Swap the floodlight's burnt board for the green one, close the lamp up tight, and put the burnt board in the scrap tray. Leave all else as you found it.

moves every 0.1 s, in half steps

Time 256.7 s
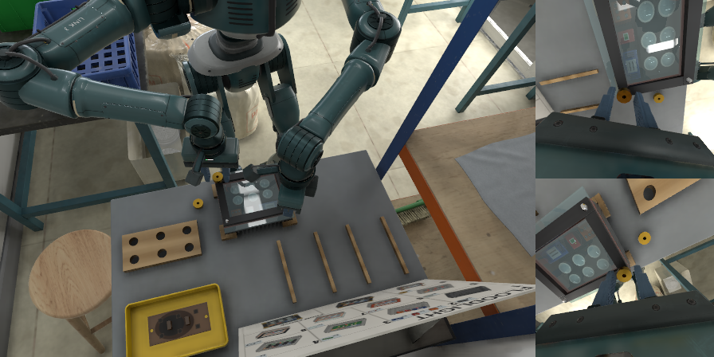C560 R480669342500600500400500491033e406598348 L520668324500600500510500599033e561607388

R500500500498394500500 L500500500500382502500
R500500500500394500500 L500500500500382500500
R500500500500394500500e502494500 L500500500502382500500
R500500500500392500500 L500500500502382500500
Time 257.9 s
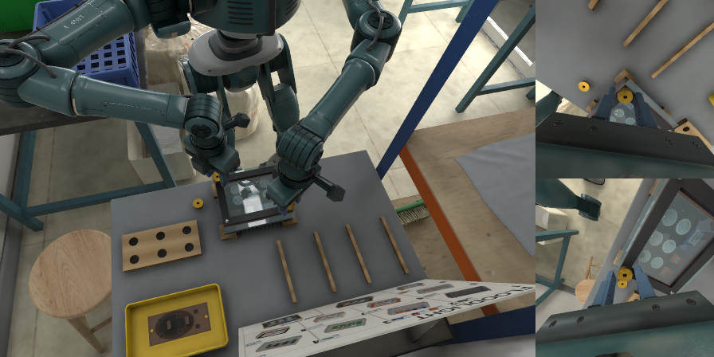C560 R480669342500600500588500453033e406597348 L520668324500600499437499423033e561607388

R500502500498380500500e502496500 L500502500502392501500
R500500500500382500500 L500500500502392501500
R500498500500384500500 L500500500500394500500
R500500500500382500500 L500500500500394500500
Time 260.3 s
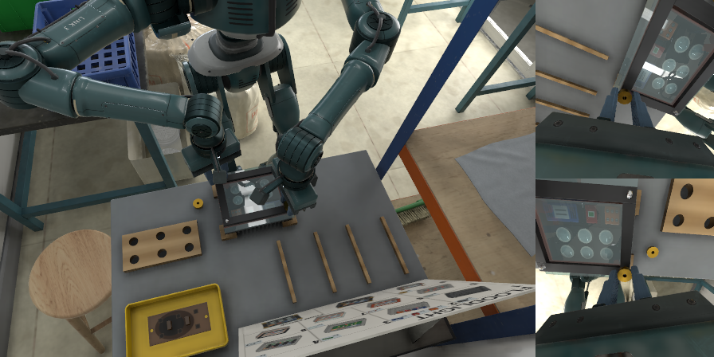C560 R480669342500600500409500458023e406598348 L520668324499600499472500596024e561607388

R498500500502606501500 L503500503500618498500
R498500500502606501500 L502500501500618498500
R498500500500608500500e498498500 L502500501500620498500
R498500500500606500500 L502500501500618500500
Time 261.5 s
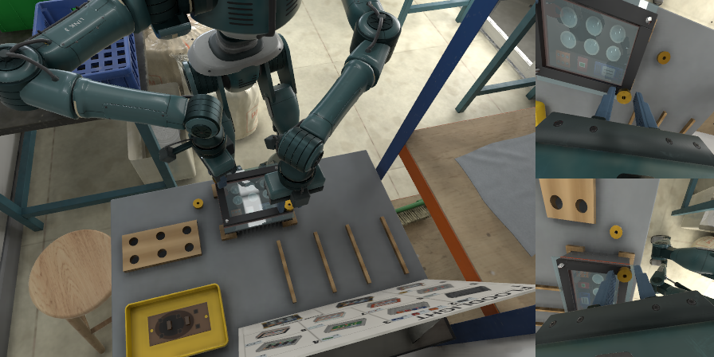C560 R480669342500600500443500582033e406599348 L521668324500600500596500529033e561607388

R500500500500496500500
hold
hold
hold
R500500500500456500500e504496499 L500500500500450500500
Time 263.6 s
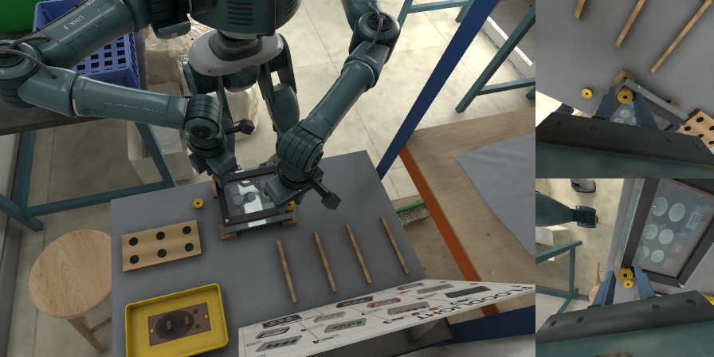C560 R480669342500600500575500434033e406597348 L520668324500600500422500437033e561608388

R502500500500382500500 L500500500500394500500
R500500500500380500500 L500500500500394500500
R500500500498382499500e498492500 L500500500500394500500
R500500500498382499500 L500500500500392500500
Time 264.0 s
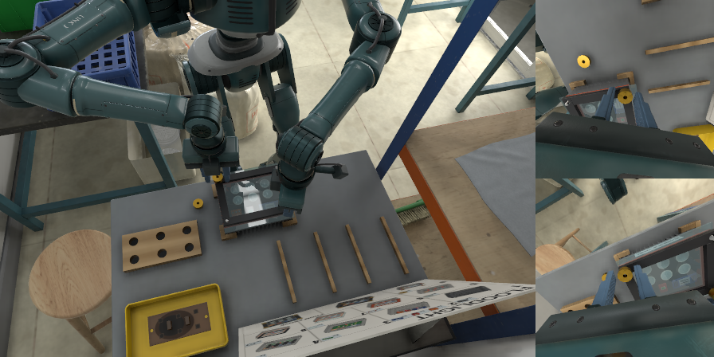C560 R480669342501600500598499517033e406597348 L520668324500600499492499400033e561608388

R500500500500382500500 L500500500500392500500
R500502500500380502500 L500502500502392500500
R500500500500398500467 L500500500502408501467
R500500500500482500500 L500500500500484502500
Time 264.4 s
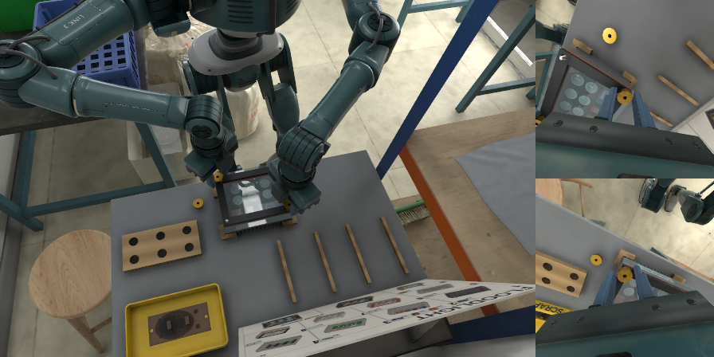C560 R480669342500600500560500580031e406597348 L520668324500600500556500417028e561608388

R500500500500570500500e500496502 L500500500500564500500
R500500500500612500500 L500500500500602498500
R500500500500618500500 L500500500498606500500
R500500500500618500500 L500500502498606500500
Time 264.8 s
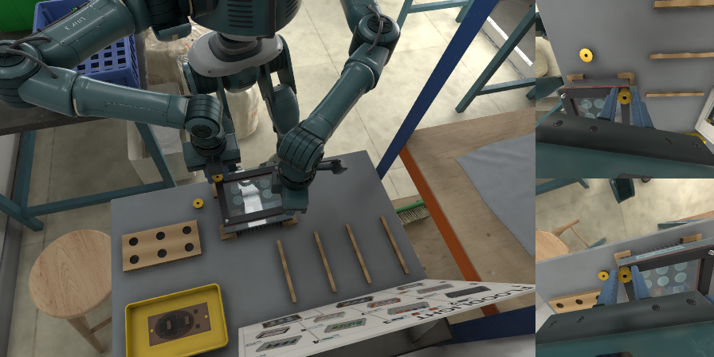C560 R480669342500600500599500512024e406597348 L520668324499600500487500401024e561609388

R500500500500618500500e500498500 L500500502498606500500
R498500500502618500500 L500500502500608498500
R498500500502618500500 L500500502500608498500
R498500499500618502500e500498498 L500500502500606500500
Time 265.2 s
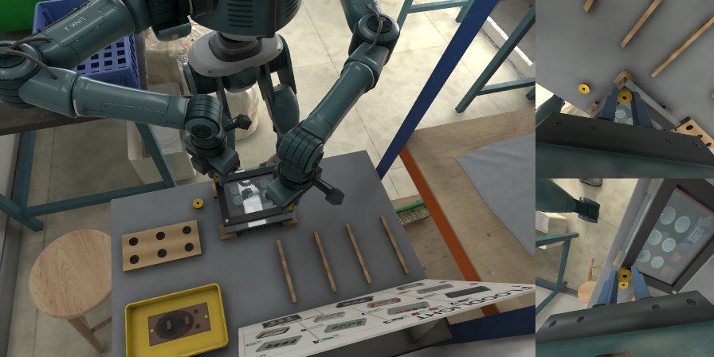C560 R480669342501600500579500439024e406598348 L520668324500600500426500433024e561608388

R498500500500620502500 L500500502500608500500
R498500500502618501500 L500500502498606500500
R498500500502620501500e498500500 L501500504498608500500
R498500500502616501500 L501500504500610500500
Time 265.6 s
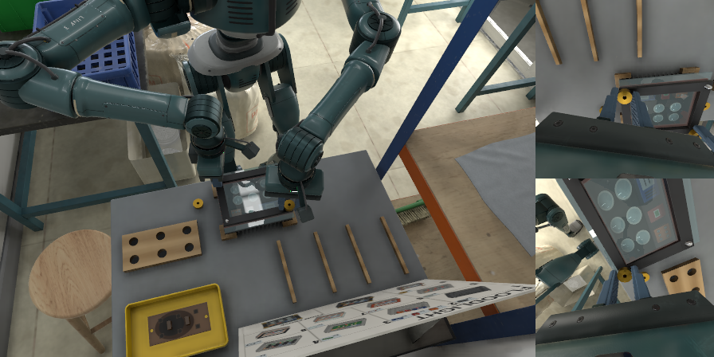C560 R480669342501600500490500401024e406597348 L520668324500600499402500519024e561607388

R498500500502612501500 L501500504502610500500
R498500500502610501500 L501500504500614500500
R498500500502608501500e502498500 L503500503500618498500
R498500500502608500500 L503500503500620498500
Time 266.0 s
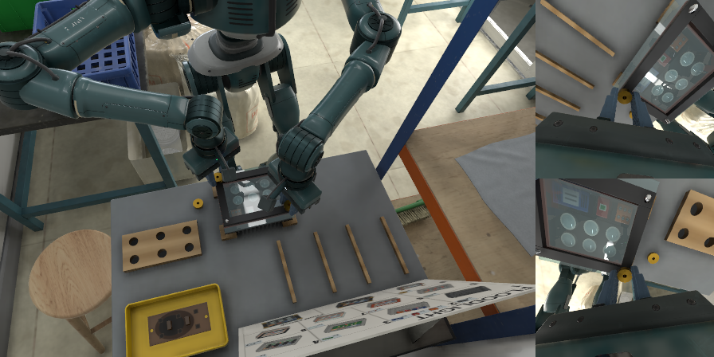C560 R480669342500600500420500440024e406598348 L520668324499600499452500588024e561608388

R498500500500608500500 L502500501500618498500
R498500500500606500500 L502500501500616498500
R498500500502608500500e498496500 L502500501500618498500
R499500502502608500500 L502500501500620498500
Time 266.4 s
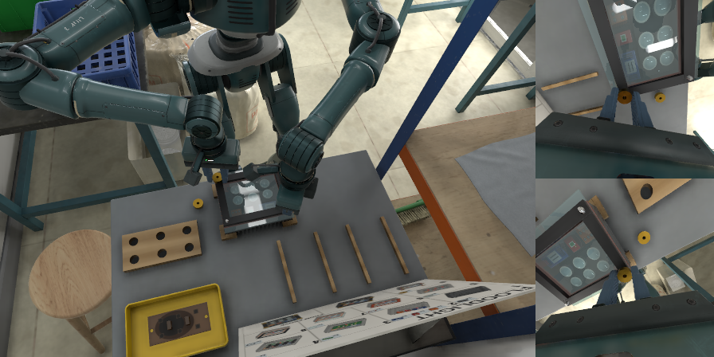C560 R480669342500600500401500517024e406598348 L520668324499600500537500593024e561607388

R499500502502608500500 L502500501498620499500
R499500502502608500500 L502500501498618499500
R499500502502606501500e498498500 L502500501498618499500
R498500500502606501500 L502500500500618500500
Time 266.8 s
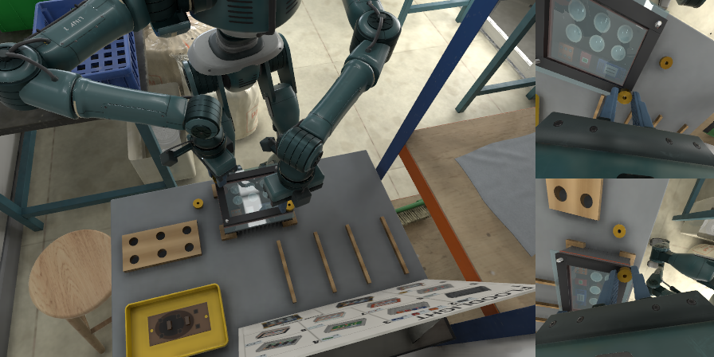C560 R480669342501600500444500583024e406598348 L520668324500600500596500528024e561607388

R500500500500594502515 L502500500500604500515
R500500500500516502509 L502500500500518500509
R500500502500436500500 L500500500500430500500
R500500500500400500500e498492500 L500500500500388500500
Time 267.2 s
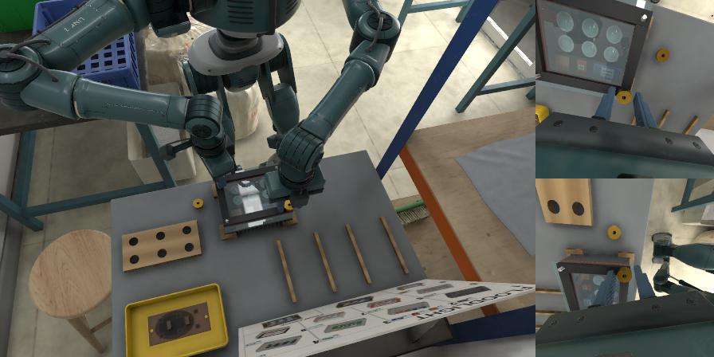C560 R480669342500600500440500580033e406599348 L520668324500600500594500534033e561607388

R500500500500392500500 L500500500500382500500
R500498500500392500500 L500500500500382500500
R500500500500394500500 L500500500500382500500
R500500500500394500500 L500500500500384500500
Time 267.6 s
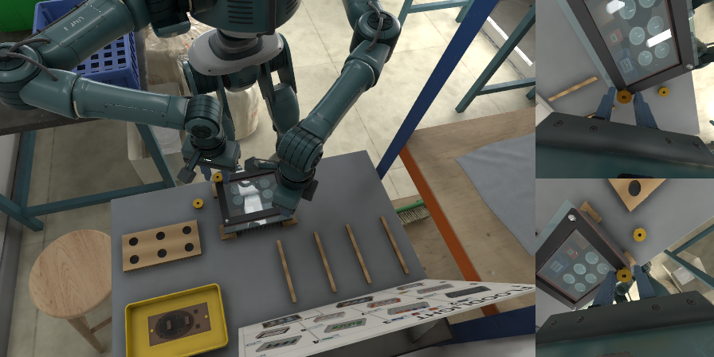C560 R480669342500600500401500512033e406598348 L520669324500600500532500595033e561607388

R500500500500394500500e502494500 L500500500500382500500
R500500500500394500500 L500500500500380502500
R500498500500392498500 L500498500500380502500
R500500500500394498500 L500498500502382500500
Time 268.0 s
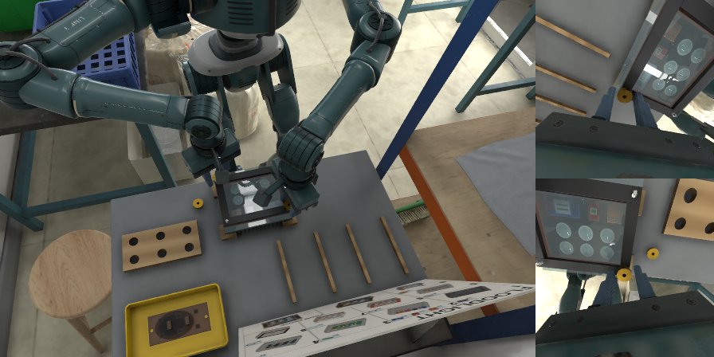C560 R480669342500600500417500444033e406598348 L521668324499600500455500589033e561607388

R500502500498394500500e504496499 L500500500502384500500
R500500500498392500500 L500502500500386500500
R502498500500390500500 L500500500500388500500
R500500500500386500500e502496500 L500498500500390500500
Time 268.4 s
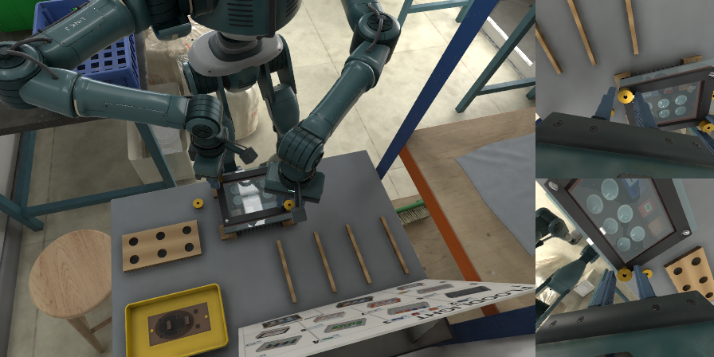C560 R480669342500600500496500400033e406598348 L521668324500600500401500513033e561608388

R500500500500382500500 L498500500500392500500
R500500500500380500500 L500502500500392500500
R500500500500382500500e502496500 L500502500500394500500
R500500500500382498500 L500500500500394500500
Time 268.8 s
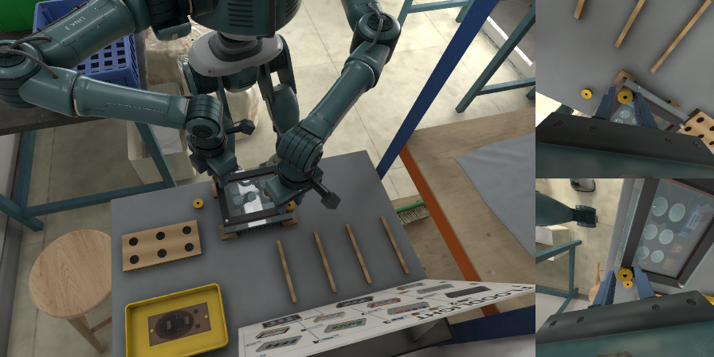C560 R480669342500600500575500434033e406597348 L520668324500600499422500437033e561608388

R500500500500382498500 L500500500502394500500
R498500500500382500500e500498500 L500500500502392501500
R500500500500382500500 L500500500500392500500
R502500500500380500500 L500500500500392500500
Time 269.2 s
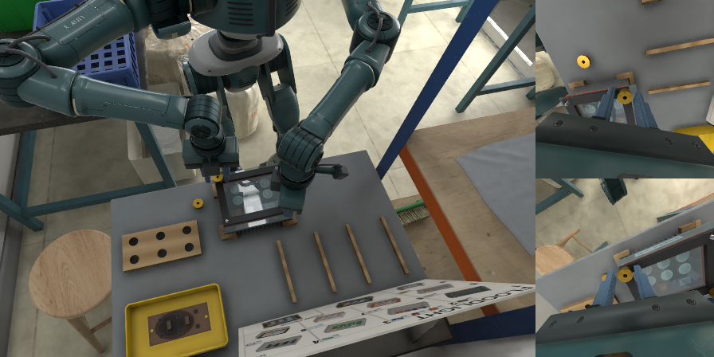C560 R480669342500600500600500506033e406597348 L521668324500600500482500402033e561607388

R500500500498380500500e502496500 L500500500500392500500
R500500500498384500500 L500500500500394500500
R500500500500398500467 L500500502500408500467
R500500500500482500500 L500500500500484500500
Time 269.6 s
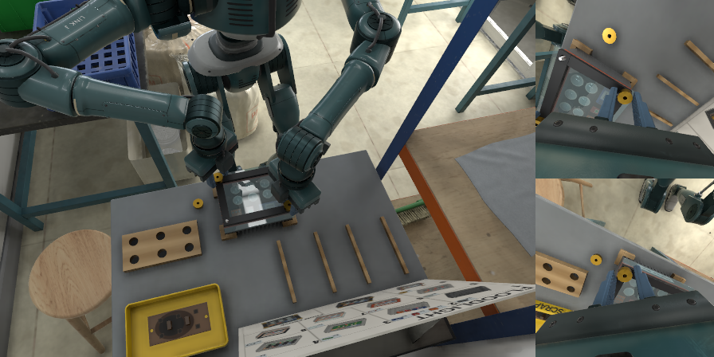C560 R480669342500600500560500580027e406597348 L521668324500600499557499418024e561607388

R500500500500570500500e502496500 L500500500500564500500
R500500500500610500500 L500500500500602500500
R500500500502610500500 L500500500500600500500
R498500500502568500500 L499500502500562500500
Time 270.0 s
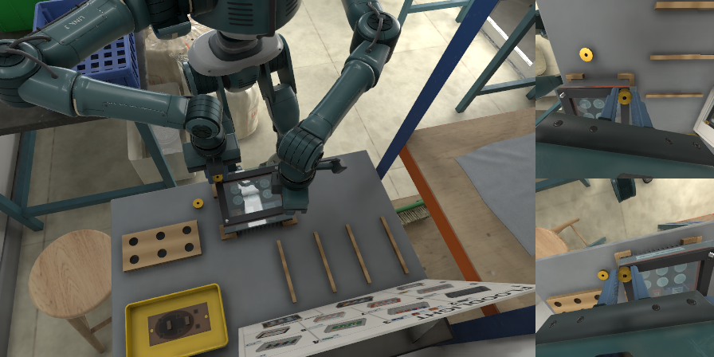C560 R480669342500600500598500520022e406597348 L521668324500600500493500400022e561607388

R498500500500524500500
R500500500500504500500
hold
R500500500500508500500 L499500502500508500500
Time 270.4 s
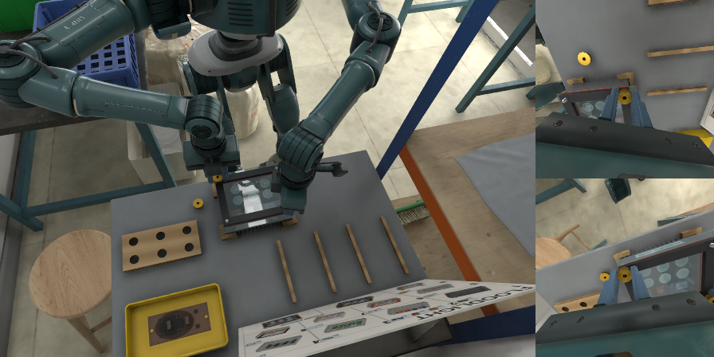C560 R480669342500600500599500514022e406597348 L521668324500600499489499401022e561607388

R498500500500550500500 L499500502500544500500
R498500500500594500500e498498500 L499500502500584500500
R498500500500614500500 L499500502500604500500e500504500
R498500500500618502500e504498499 L499500502500608500500
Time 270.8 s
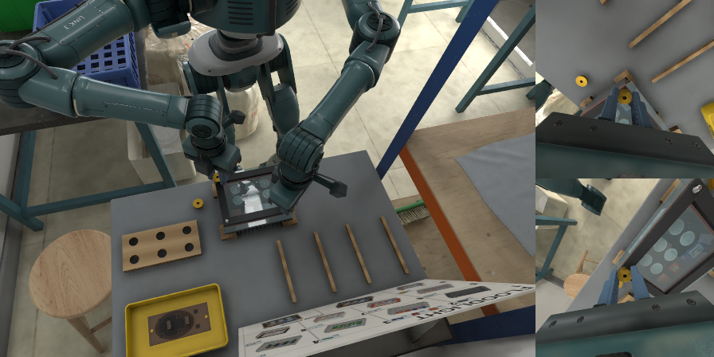C560 R480669342500600500585500447022e406597348 L520669324500600500432500426022e561607388

R498500500502620501500 L499500502500608500500
R498500500502618500500 L500500502500606500500
R498500500500618500500 L501500504500606500500
R498500500500616502500e500498498 L501500504500606500500
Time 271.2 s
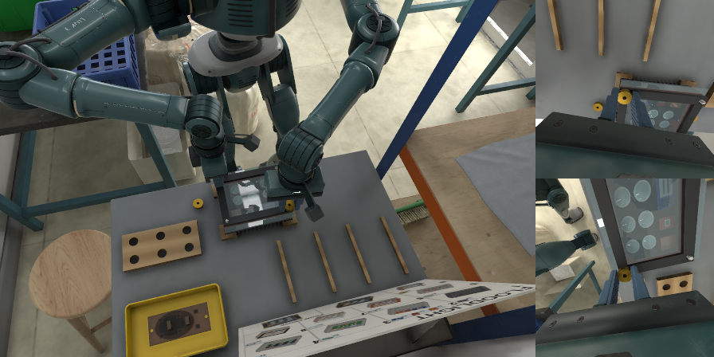C560 R480669342501600500513500401022e406598348 L520669324500600500400500497022e561608388

R498500500502616501500 L501500504500608500500
R498500500502614501500 L501500504500612500500
R498500500502610501500e498498500 L501500504500614500500
R498500500502608501500 L503500503500618500500
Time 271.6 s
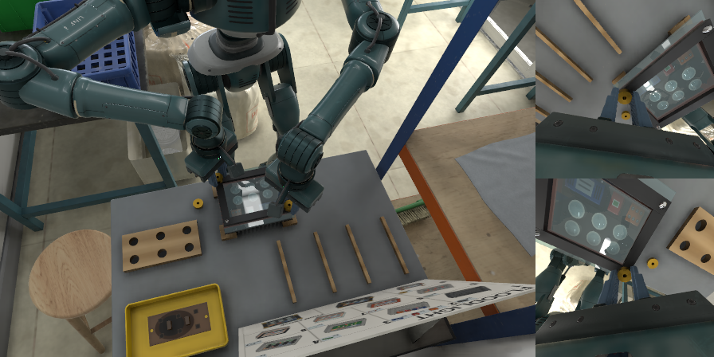C560 R480669342500600500433500426022e406598348 L520669324499600500433500574022e560607388

R498500500500606500500 L503500503500618500500
R498500500500606500500 L503500503500618498500
R498500500502608501500e498498500 L502500501498620499500
R498500500502608500500 L502500501498620499500
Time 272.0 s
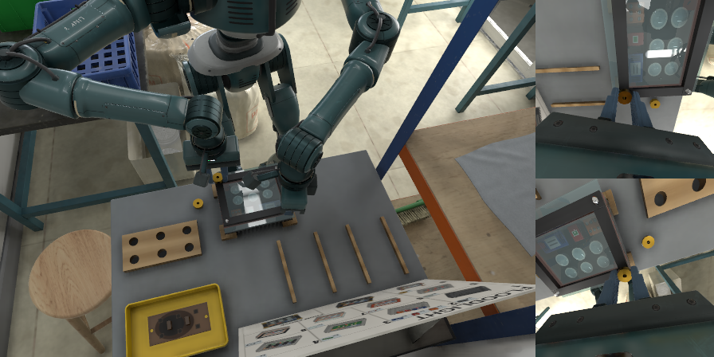C560 R480669342500600500400500496022e406598348 L520669324499600500516500599022e561607388

R498500500500608500500 L502500501500618500500
R498500500500608502500 L502500501500618500500
R498500500502608500500e502498501 L502500501500618498500
R498500500502606500500 L502500500498616499500
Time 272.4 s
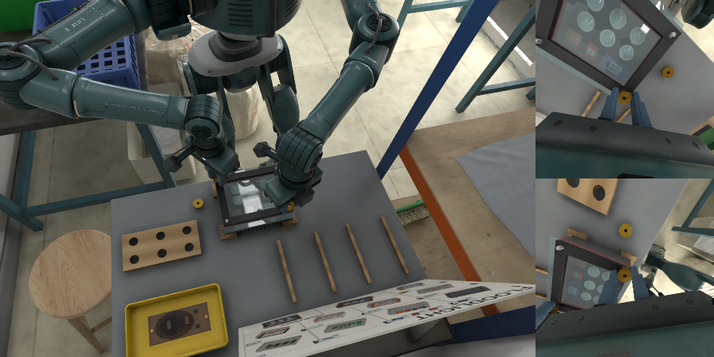C560 R480669342501600500429501571022e406598348 L520669324500600500587500549022e561608388

R498500500502606501500 L502500500498618500500
R498500500502592501515 L502500500500602500514
R498500500500518502511 L502500500500520500511
R498500500500438500500 L500500500500432500500
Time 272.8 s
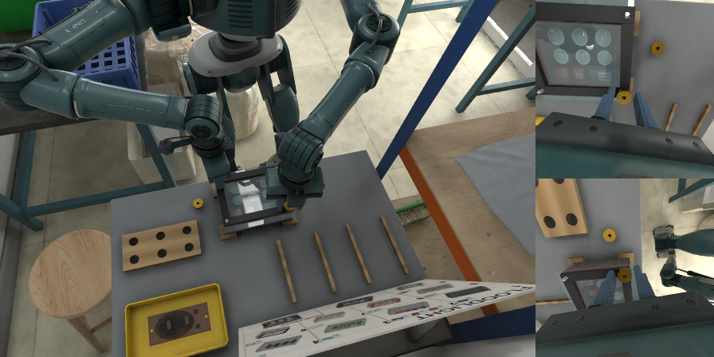C560 R480669342500600500464500593032e406599348 L521669324500600500600500505033e561608388

R500500502500400500500e501494498 L498500500500390500500
R502500500500392500500 L498500500500382500500
R502502500500392500500 L500500500500382500500
R500502500500394500500 L500502500500382500500
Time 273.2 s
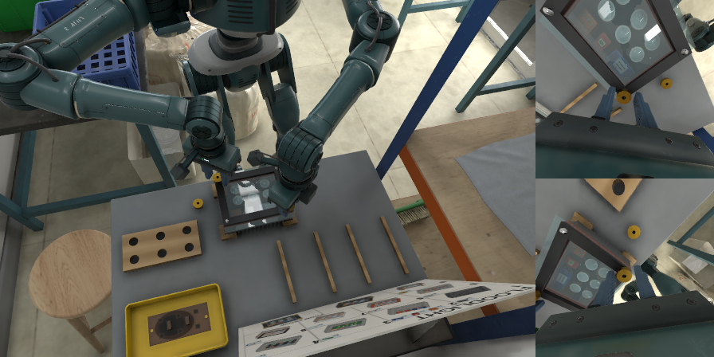C560 R480670342500600500405500531033e406599348 L520669324500600500553500585033e561607388

R500498500500394500500e498492500 L500498498500382500500
R500500500500394500500 L500498500500382500500
R500500500500394498500 L500498500500382500500
R500500500500392498500 L500500500500380500500
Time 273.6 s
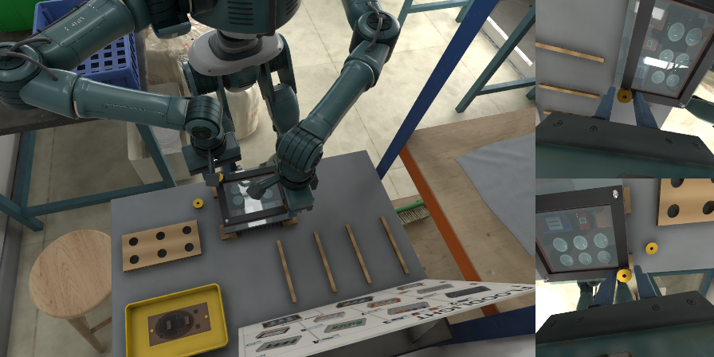C560 R480669342500600500412500453033e406598348 L521669324500600500466500594033e561607388

R500500500498392500500e502498500 L500502500500380500500
R500500500498394500500 L500500500500384502500
R500498500500392500500e500494500 L500498500500384502500
R500498500500390500500 L500500500500388500500
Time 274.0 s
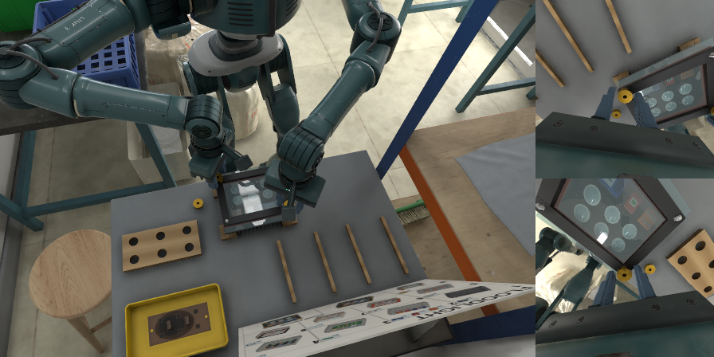C560 R480669342500600500474500403033e406598348 L520668324499600500406499534033e561607388

R500500500500384498500 L500502500500390500500
R500502500500382500500e500498500 L500502500502392500500
R500500500500382500500 L500500500502394500500
R500500500500382500500 L500498500500394500500
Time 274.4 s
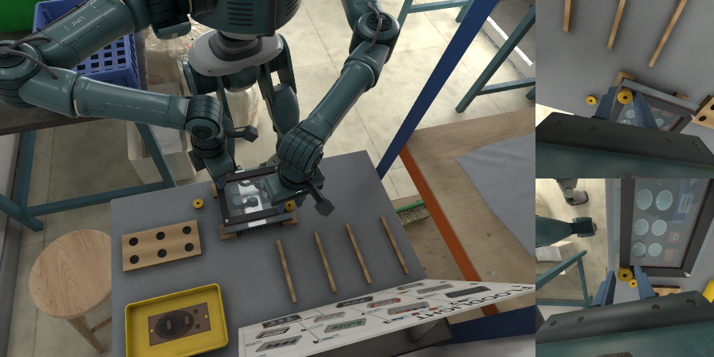C560 R480669342500600500559500419033e406597348 L520669324500600500411500454033e561607388

R500500500500382500500e502496500 L500498500500392500500
R500500500500382500500 L500500500500392500500
R500500500500382500500 L500500500500394500500
R500500500500382498500e498496500 L500500500502394500500
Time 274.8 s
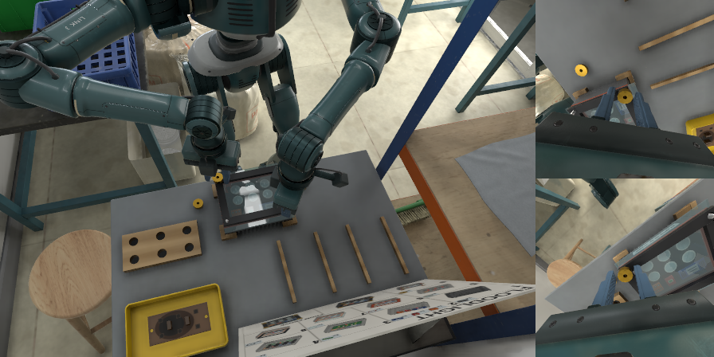C560 R480669342500600500600500495033e406597348 L520669324500600499472499404033e561607388

R500500500500382498500 L500500500502392500500e496504501
R500500500498380500500 L500502502500392500500
R500500500498380500500e502498500 L500502500500394500500
R500500500500396500467 L500498498500406500467
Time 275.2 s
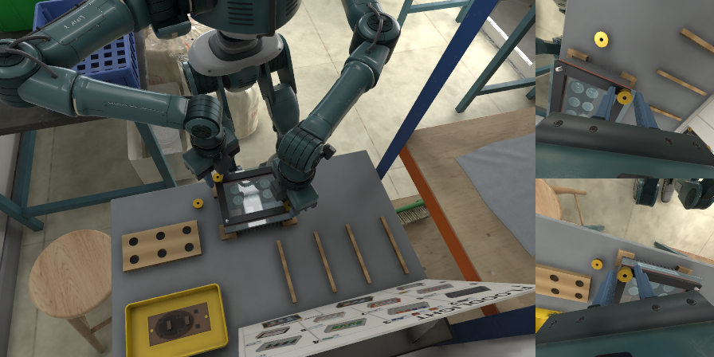C560 R480669342500600500567500575032e406597348 L520669324500600500549500413033e561608388

R500500500500482500500 L500500500500484500500
R500500500500570500500 L500502500500564500500
R500500500500610500500e500498500 L500500500500600500500
R500500500500618500500 L500500500500606500500
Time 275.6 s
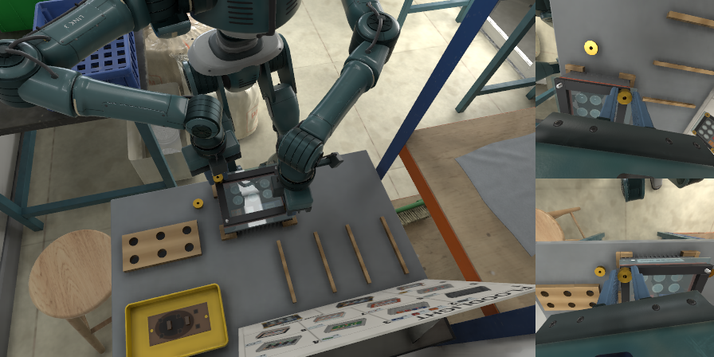C560 R480669342500600500594500535023e406597348 L521669324500600500507500400023e561608388

R500500498502618500500 L499500502500608500500
R500500498502620500500e498498500 L499500502500610500500
R500500498500618502500 L499500502500608500500
R498500500500618502500 L499500502500606500500
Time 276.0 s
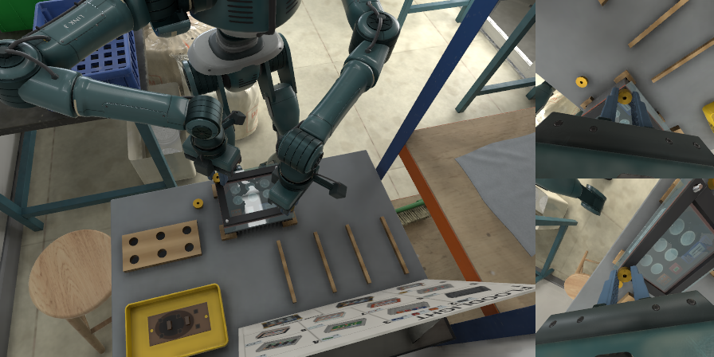C560 R480669342500600500585500448022e406597348 L521669324500600500432500427022e561607388

R498500500500618500500 L499500502500606500500
R498500500500618500500e499500502 L499500502500608500500
R498500500502616500500 L501500504500610500500
R498500500502612501500 L501500504500612500500
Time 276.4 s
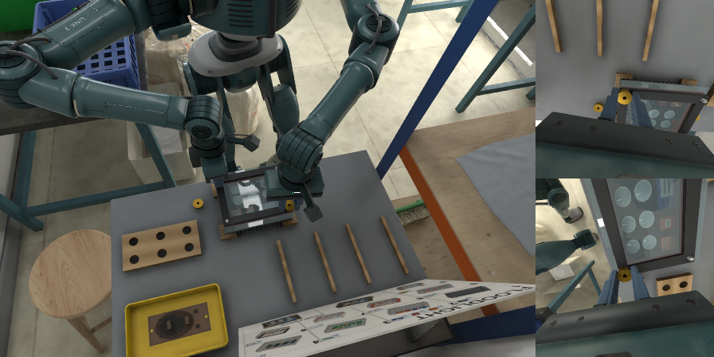C560 R480670342501600500514500401022e406598348 L520669324500600500400500501022e561608388

R498500500502610501500 L501500504500614500500
R498500500500610502500e502498500 L501500504500618500500
R498500500500610502500 L501500504500620500500
R498500500502606501500 L501500504500618500500
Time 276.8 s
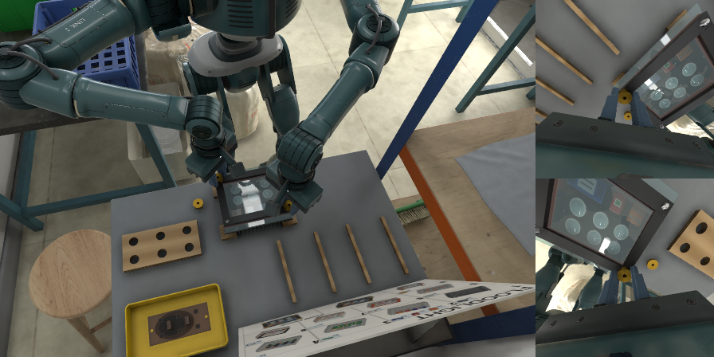C560 R480670342500600500436500423022e406598348 L520669324499600500438500578022e561608388

R498500500502606500500 L503500503500616500500
R498500500500608500500e502498500 L503500503500618498500
R498500500500608502500 L502500501500618498500
R498500500500608500500 L502500501500618498500
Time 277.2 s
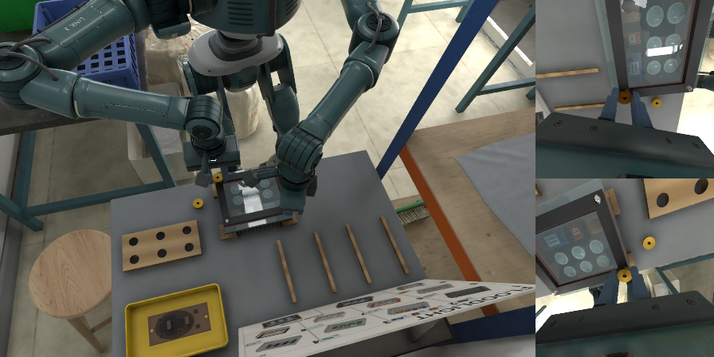C560 R480670342500600500401500483022e406598348 L520669324499600500511500599022e561608388

R498500500502608500500 L502500501500618500500
R498500500502600500500e498498500 L502500501500610500500
R498500500502564501500 L502500501498568500500e506502501
R498500500500524502500 L502500500498524500500
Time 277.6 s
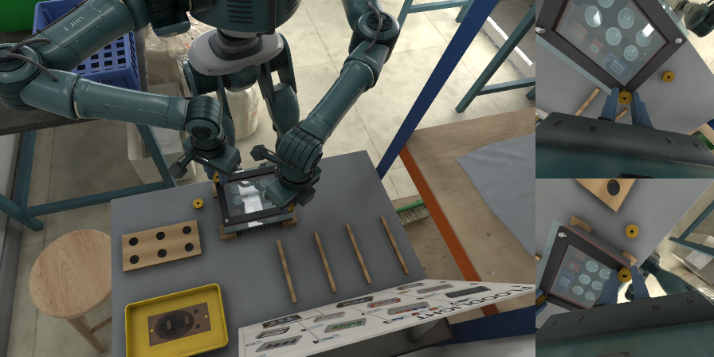C560 R480670342500600500412500548022e406599348 L520669324500600500576501565022e561607388

L502500500500504500500
hold
R498500500500504500500
L502500501500504500500
L502500501500530500500
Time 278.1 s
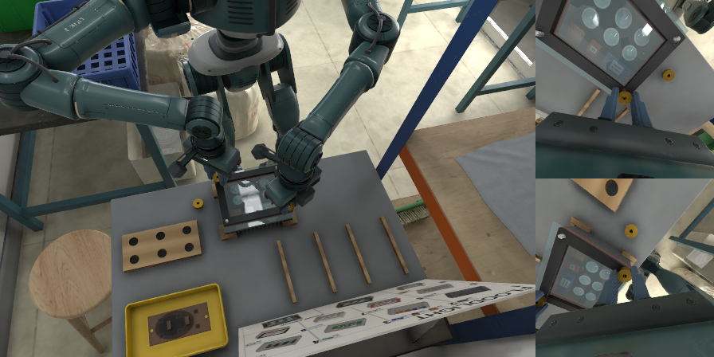C560 R480670342500600500413500549022e406599348 L520669324500600500577501564022e561608388

L502500500500560500500
L502500500500580500500
L502500500500582500500
L502500500500554500500
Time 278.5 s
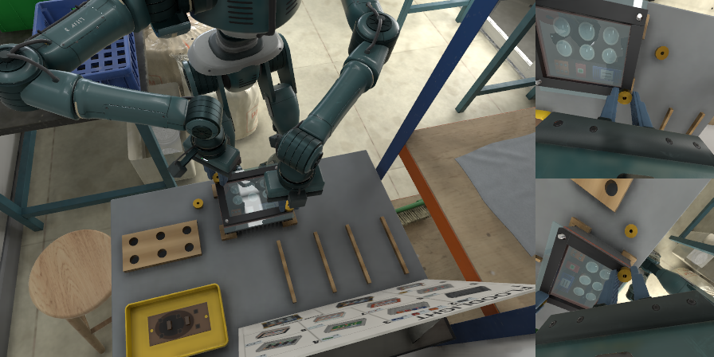C560 R480670342500600500413500549022e406599348 L520669324500600500599500512022e561608388

hold
hold
hold
L502500500498526500500
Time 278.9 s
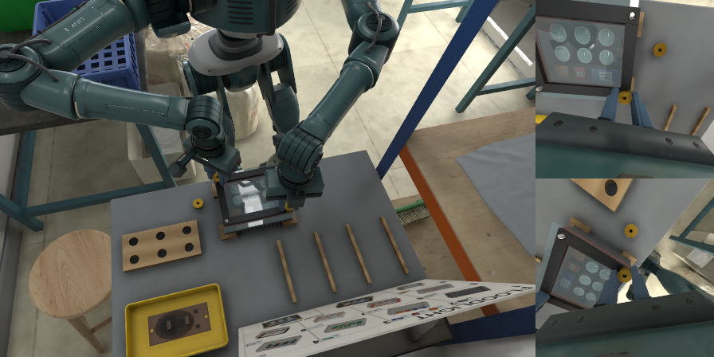C560 R480670342500600500413500549022e406599348 L520669324499600500600500506022e560608388

L502500500498546500500
L502500500500534500500
hold
hold
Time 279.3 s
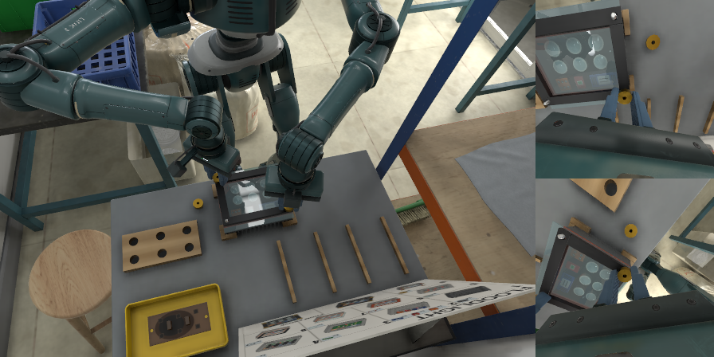C560 R480670342500600500413500549022e406599348 L520669324499600500599501488022e561608388

R498500499500502500522 L502500501500504498522
hold
R500500500
hold
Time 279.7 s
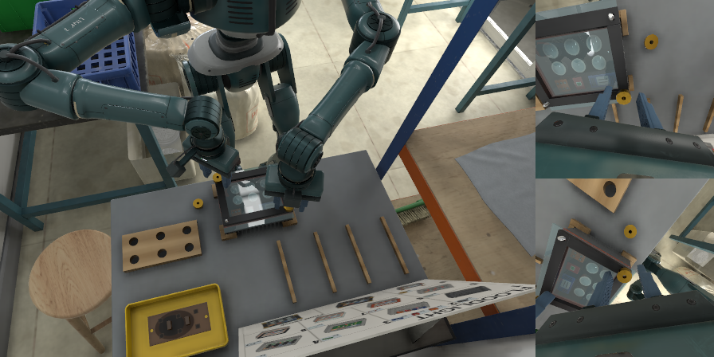C560 R480670342500600500414500550044e406599348 L521669324500600500599500486044e561608388

R500498502 L500498500
R500492500500498500500 L498492500
R500484498500494500500 L498484500500496500500
R493476496500478500500 L503476505500482500500
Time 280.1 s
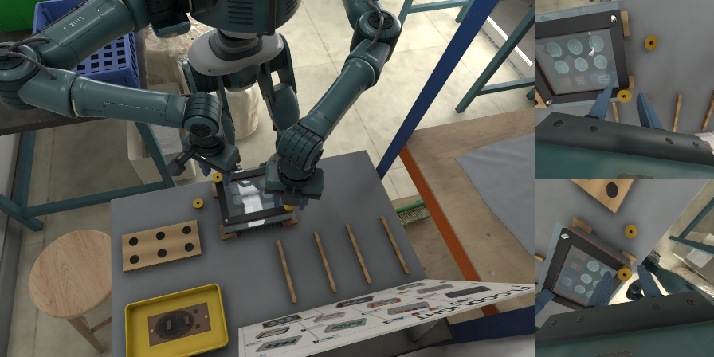C560 R479667342500600500412500547044e406598348 L520667325500600500599500489044e561607388

R485472489500456500500 L508470515500462502500
R472480480500424500500e477490516 L514476532500434502500
R462492472500400500500 L521488544500412500500
R459500469498390499500 L525496552502400500500
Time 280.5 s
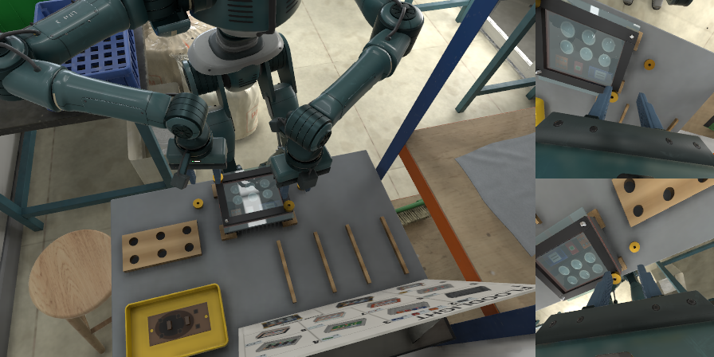C560 R473664337500600501401500488044e401597352 L524662332500600499591500542044e571603390

R460506471498386499500 L525500554502396500500
R470520478498384500500 L525502554500394500500
R480534486500386500500 L524506550500394502500
R492544494500388500500e502508500 L520520538502394501500
